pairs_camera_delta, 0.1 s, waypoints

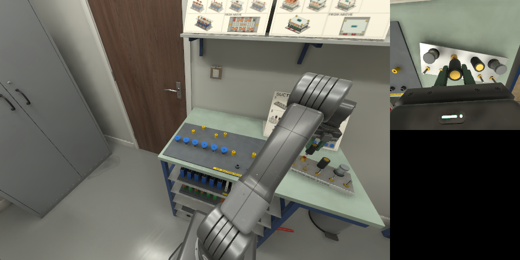R 595 86 726, 0 78 62, 95 20 -25, 33. Base. Camera 1533, 0 -78 -63

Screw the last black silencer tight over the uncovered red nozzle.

position x=+0 y=+2 z=+2 rotation rx=+0.1 ry=+0.5 rz=+0.3 grip=-10 | base forward=+0 left=+1 turn_left=+0.0
